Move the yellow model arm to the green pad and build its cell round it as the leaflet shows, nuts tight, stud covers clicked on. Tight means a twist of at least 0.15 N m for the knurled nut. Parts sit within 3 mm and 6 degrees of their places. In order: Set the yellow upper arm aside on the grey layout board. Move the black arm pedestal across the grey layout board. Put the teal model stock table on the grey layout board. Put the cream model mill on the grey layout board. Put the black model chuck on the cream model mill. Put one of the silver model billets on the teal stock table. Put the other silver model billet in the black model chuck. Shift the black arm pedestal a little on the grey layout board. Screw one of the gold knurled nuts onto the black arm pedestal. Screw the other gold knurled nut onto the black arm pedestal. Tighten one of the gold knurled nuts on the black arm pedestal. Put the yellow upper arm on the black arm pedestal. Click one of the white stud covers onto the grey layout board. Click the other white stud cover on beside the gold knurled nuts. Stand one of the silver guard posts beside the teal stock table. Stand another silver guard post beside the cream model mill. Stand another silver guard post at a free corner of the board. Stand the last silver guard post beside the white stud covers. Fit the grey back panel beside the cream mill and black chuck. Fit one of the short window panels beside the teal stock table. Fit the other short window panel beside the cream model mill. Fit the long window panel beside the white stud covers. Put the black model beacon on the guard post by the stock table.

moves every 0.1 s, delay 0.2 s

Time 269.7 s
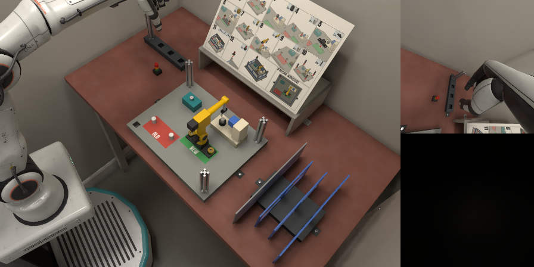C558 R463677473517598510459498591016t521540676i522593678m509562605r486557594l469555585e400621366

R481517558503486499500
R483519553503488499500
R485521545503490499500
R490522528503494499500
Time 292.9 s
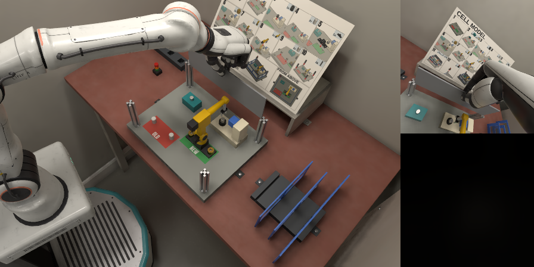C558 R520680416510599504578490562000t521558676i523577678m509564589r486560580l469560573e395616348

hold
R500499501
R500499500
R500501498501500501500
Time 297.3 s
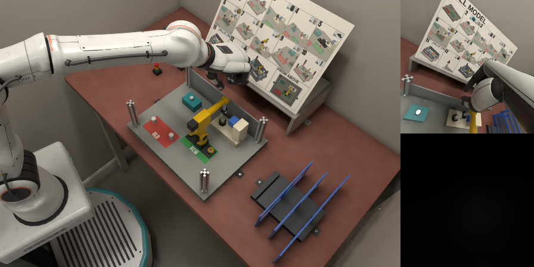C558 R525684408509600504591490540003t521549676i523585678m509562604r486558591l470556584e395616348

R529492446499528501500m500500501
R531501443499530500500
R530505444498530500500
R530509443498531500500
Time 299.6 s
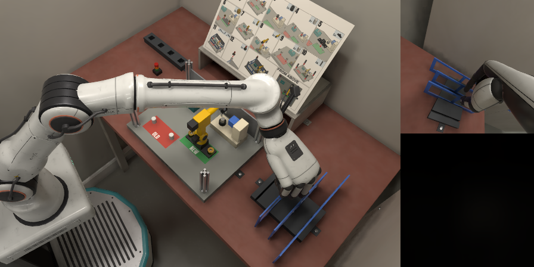C558 R563706336504600494562493422003t521549676i523584678m509562605r486557593l470555584e433635348

R499517500
R498510500
hold
hold
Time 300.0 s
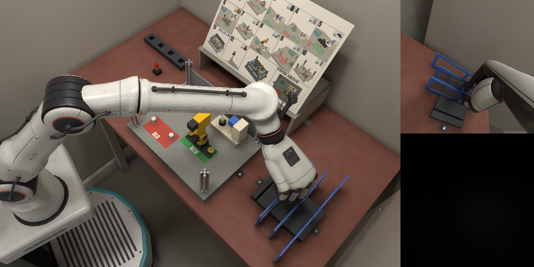C558 R563715336504600494562493422003t521549676i523584678m509562605r486557593l470555584e434636348

hold
hold
Rt500505500i500495500
hold
Ri500495500
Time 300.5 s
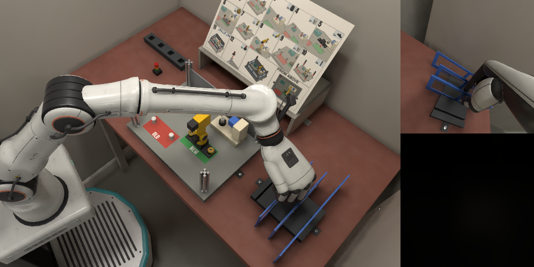C558 R563715336504600494562493422000t521551677i522582678m509562605r486557593l470555584e434636348

Rt500504500i501494500
Rt500504500
Rt500504500i501495500
Rt501504498i501495498
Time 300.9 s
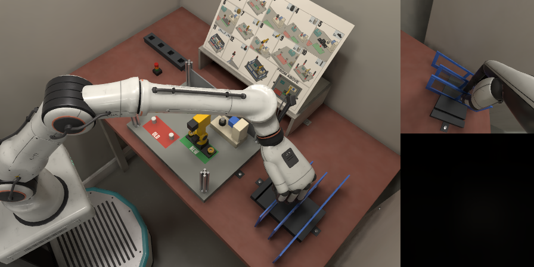C558 R563715336504600494562493422000t521555677i523577679m509562605r486557593l470555584e434636348

Rt501512496i502486495m500500496r500500497l501501497
Rt502520492i503479491r500500496l501501496
Rt502522492i504479491m500500495r500500496
Rt502522492i504478491m500500495r500500496l501501496
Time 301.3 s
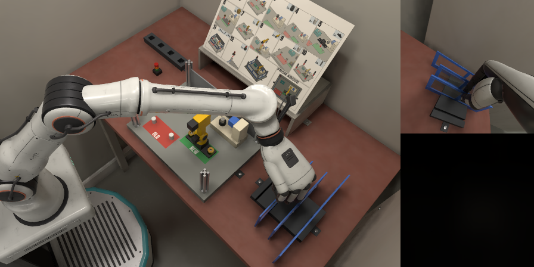C558 R563715336504600494562493422000t521556676i523575678m509562602r486557590l470556581e434636348

R499498500r500500496
R499493500m500500496r499500496l501501497
R499486500m500500496r499501496l500501497
R499478500
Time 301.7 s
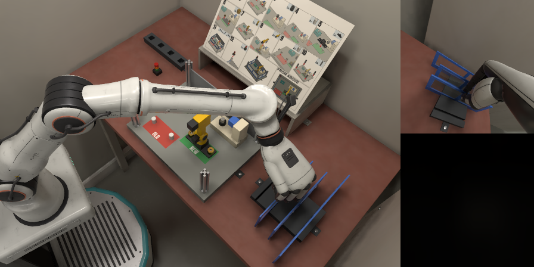C558 R563714336504600494562493422000t521556676i523575678m509562597r486557586l470557578e434636348

R498472501m500500496r500501496l500501497
R492464507t503522492m500500496r500501496l500501497
R483454515
R472451525m500501497r500502498l500501498
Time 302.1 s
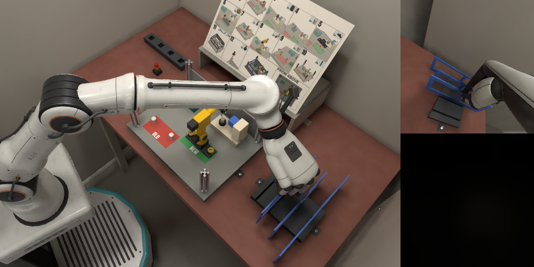C558 R562703337504600495562493422000t521556676i523575678m509563592r486558582l469558574e432634348

R464457532
R459464537
R457467539r499502499
R456469540
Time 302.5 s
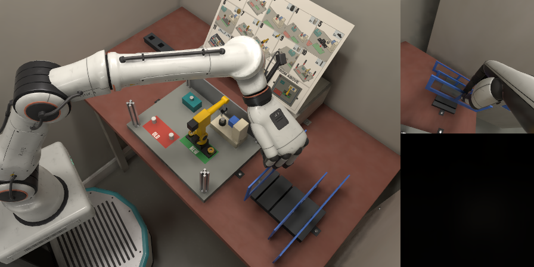C558 R548685350505600494562492422000t521557676i523575678m509564590r486560580l469559572e419625351

R456472540500500501500
R455474541
R453477542
R452480544500500502500
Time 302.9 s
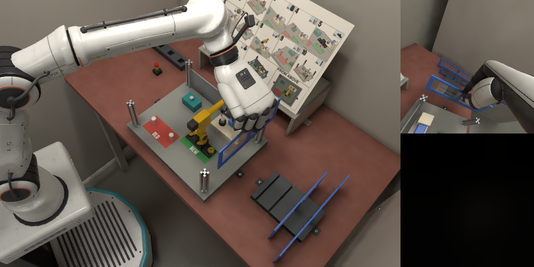C558 R527671370507600494562491422000t521557676i523575678m509564590r485561579l469559572e406620353

R452484543
R451488544
R452493543
R452498544
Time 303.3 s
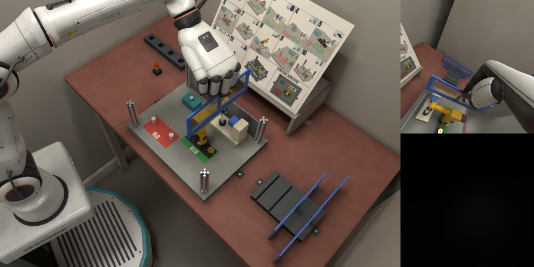C558 R509665387506600494562491422000t521557676i523575678m509564590r485561579l469559572e396617354

R451503545
R451507544
R452510544
R454513541
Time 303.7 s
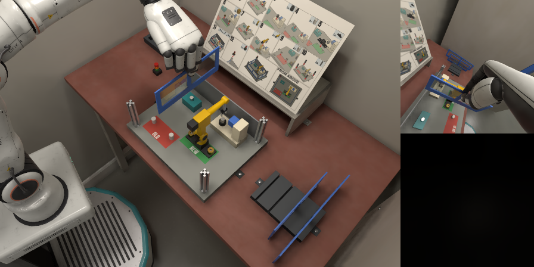C558 R488666406506600494562491422000t521557676i523575678m509564590r485561579l469559572e391616357

R459516537
R470518527
R483520514
R493517504
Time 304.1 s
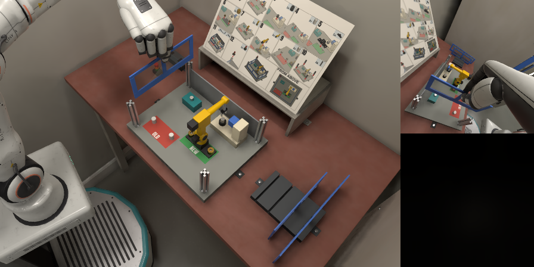C558 R470673423506600494562491422000t521557676i523575678m509564590r485561579l469559572e389617361

R498509500
hold
hold
hold
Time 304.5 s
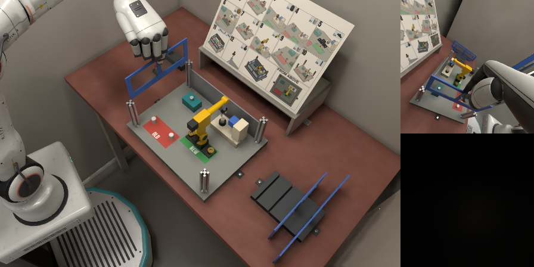C558 R469677424505600494562492422000t521557676i523575678m509564590r485561579l469559572e389617362

hold
R500499498
R501499498
hold
hold
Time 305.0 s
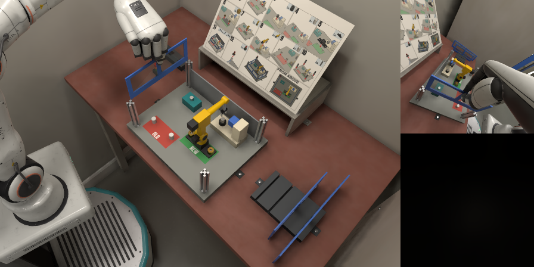C558 R470677424504600494562493422000t521557676i523575678m509564590r485561579l469559572e389617362

hold
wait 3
R500502499498500501500
R501504499496501502500
R502505499
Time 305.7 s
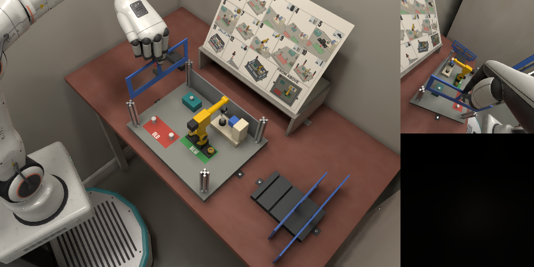C558 R470678424503600492562492422000t521557676i523575678m509564590r485561579l469559572e389617362

R501504499
R499502499
R498500501
R498500501
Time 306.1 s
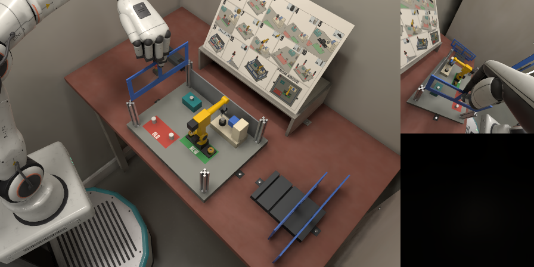C558 R470679424503600491561491422000t521557676i523575678m509564590r485561579l469559572e390618364

R498500501
R500501500
R502502499
R501503498501500499500
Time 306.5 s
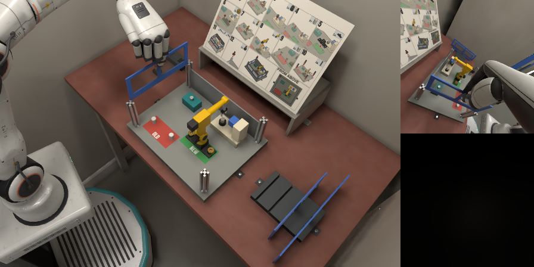C558 R470680425503600491561491422000t521557676i523575678m509564590r485561579l469559572e390618365

R499502497
R499500497
R500499497
R501499497501500499500
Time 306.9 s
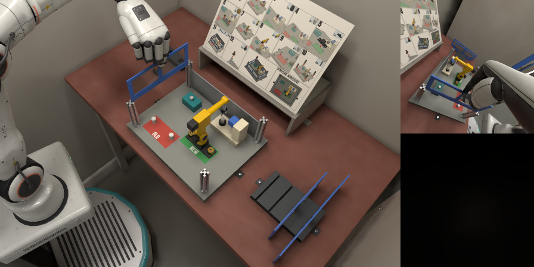C558 R470681424504600491561491422000t521557676i523575678m509564590r485561579l469559572e390618364

R501500497
R499501497
R497501498501500499500
hold
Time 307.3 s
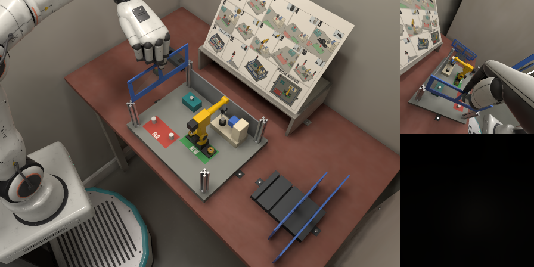C558 R470682424504600492561491421000t521557676i523575678m509564590r485561579l469559572e389618363

R498500498
hold
R500499499
R500500499
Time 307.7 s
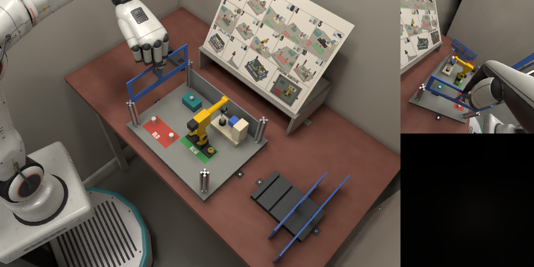C558 R470682424505600493561491421000t521557676i523575678m509564590r485561579l469559572e389617362

R500511499
R500524499
R500534499
R499539498
R499538498501499500500
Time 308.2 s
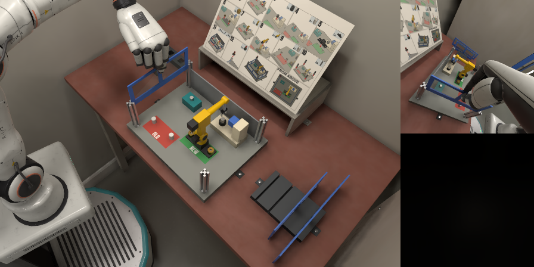C558 R470692424505600493561491421000t521557676i523575678m509564590r485561579l469559572e389618363

R499536499t504522492
R500529499
R500520499
R500510498
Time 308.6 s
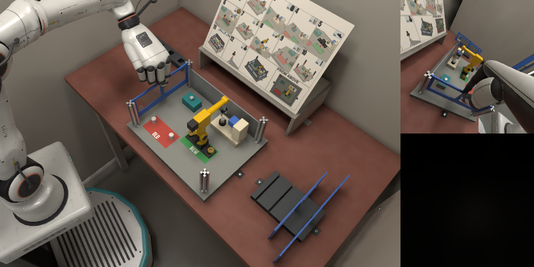C558 R470708424505600493562491422000t521557676i523575678m509564590r485561579l469559572e391618365

hold
hold
hold
R499499499t502511496i502489496
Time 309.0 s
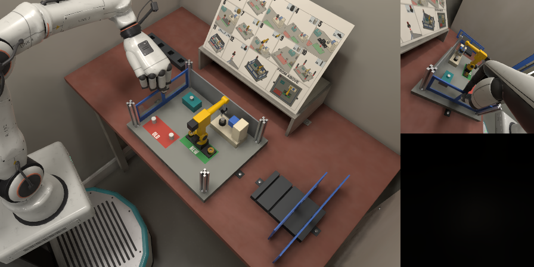C558 R470710424505600493562492422000t521557676i523575678m509564590r485561579l469559572e391619366

Rt500499500i500499500
R500498499i500501500
Rt500499500i500502500
Rt501499500i500502500
Rt500498500i499503500
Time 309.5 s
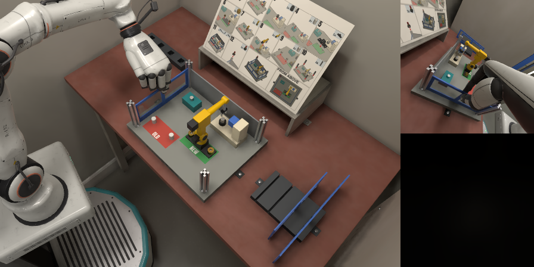C558 R470710424505600493562492422000t521554677i523577679m509564590r485561579l469559572e391619366

R499498499t500494500i499507500m500498504r500498505l501498504
R499495499m500496506l500498504
R500485498t500497500m500499510r500497510l501497508
R502474497m500500506r500499506l500499505
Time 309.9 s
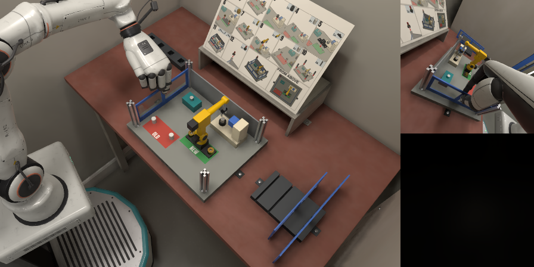C558 R469709424505600493562492422002t521549677i523583678m509561595r486559584l469557576e391619366

R509462492m500500504r500500505l501500505
R518454487m500500503r500500503l501500502
R523454483m500500503r500500503l501500502
R524459482501501501500m500500503l500500502
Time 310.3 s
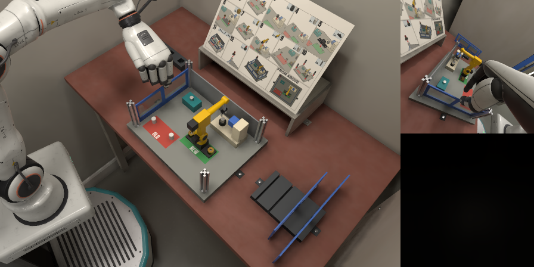C558 R473694421505600494562492422003t521549677i522585679m509561600r486558590l469557581e390617362

R520466485m500500503r500499502l500500502
R514476489m500501503r500499502
R507487494l501499501
Rl501499501
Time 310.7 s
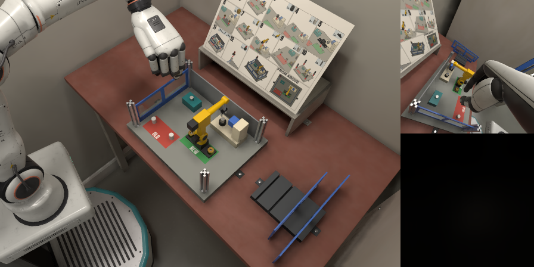C558 R482679415504600495561494421003t521549677i522585679m509561604r486557593l469556584e391617360

hold
hold
hold
B501495500
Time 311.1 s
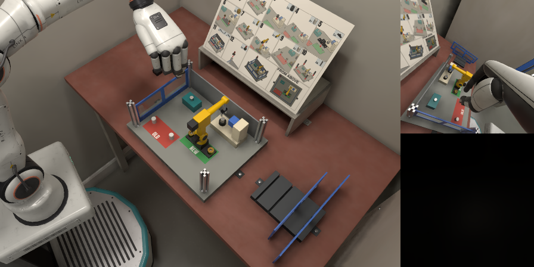C558 R483679415504600495561493421003t521549677i522585679m509562605r486557594l470555585e391617360

B503487500
B505478500
B506470500
B508461500
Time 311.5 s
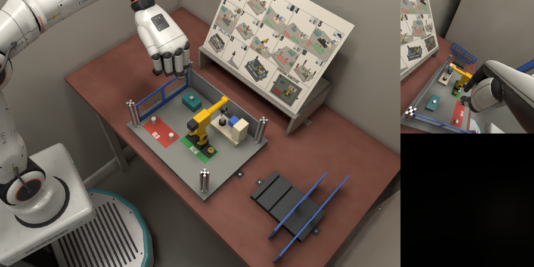C558 R487679410504600494561493421003t521549677i522585679m509562605r486557594l470555585e395617356

B509454499
B511447499
B512441500
B513438500
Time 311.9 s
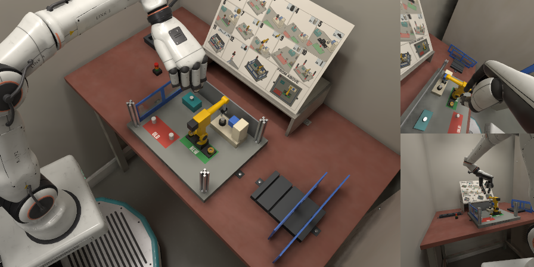C558 R500679396504600494561493421003t521549677i522585679m509562605r486557594l470555585e408617342

B514434499
B514433499
B514432500
B514432500
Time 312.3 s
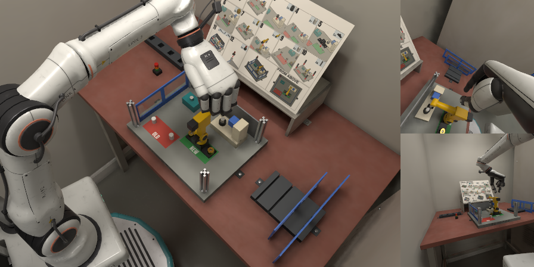C558 R522679373504600494561493421003t521549677i522585679m509562605r486557594l470555585e428617321

B514435499
B513437499
B512442500
R499499499 B511447500
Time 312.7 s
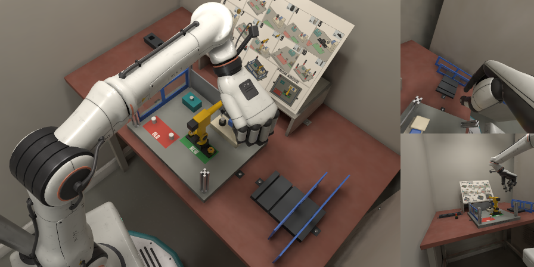C558 R542679351504600494561493421003t521549677i522585679m509562605r486557594l470555585e448617300

B510453499
B508459499
B507468500
B505477500
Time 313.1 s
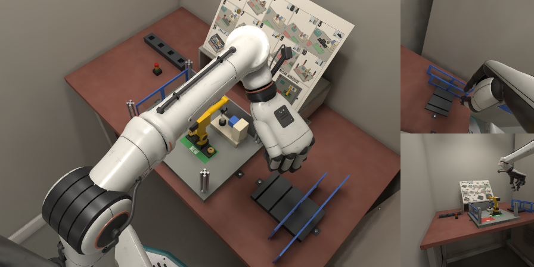C558 R556679337504600495561493421003t521549677i522585679m509562605r486557594l470555585e463617284

B503486500
hold
hold
hold
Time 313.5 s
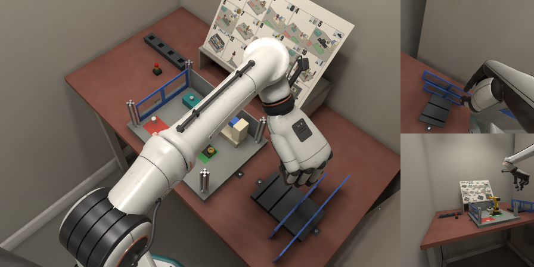C558 R560679333504600495561493421003t521549677i522585679m509562605r486557594l470555585e468617279

hold
hold
R505509496
R511520494
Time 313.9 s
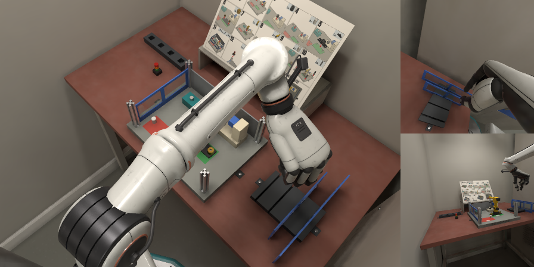C558 R560679333504600495561493421003t521549677i522585679m509562605r486557594l470555585e468617279

R518533491
R521539489501499500500
R521540489
R517535491
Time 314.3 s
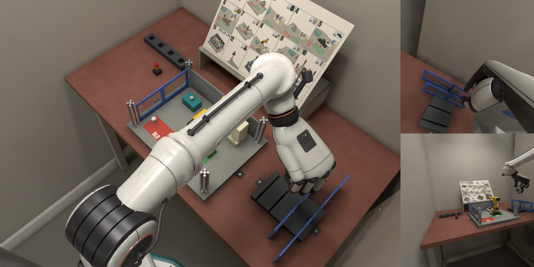C558 R567692330503600494561493421003t521549677i522585679m509562605r486557594l470555585e471618280

R510528494
R504520496
R500509498
R499502499
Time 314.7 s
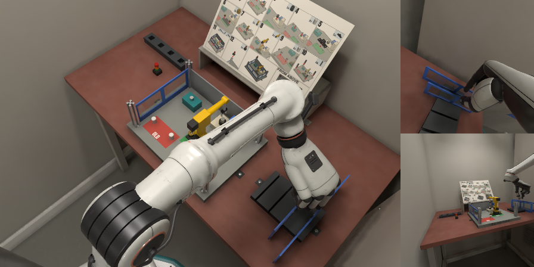C558 R572705328504600495561494421003t521549677i522585679m509562605r486557594l470555585e474619282

hold
hold
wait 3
R500509499500499500500
R500519499
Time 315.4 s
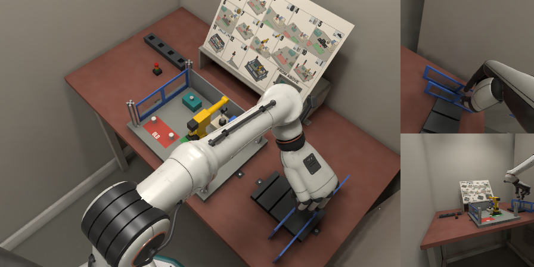C558 R572705328504600495561493421003t521549677i522585679m509562605r486557594l470555585e474619282

R500523498
R500519498
R499511499
hold
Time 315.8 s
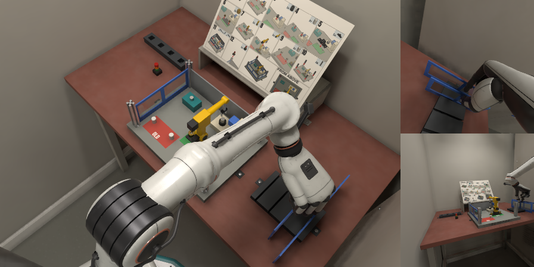C558 R572715328504600495562493422003t521549677i522585679m509562605r486557594l470555585e476620283

R499498499
hold
Rt500503500i500496500
Rt500505500i500494500
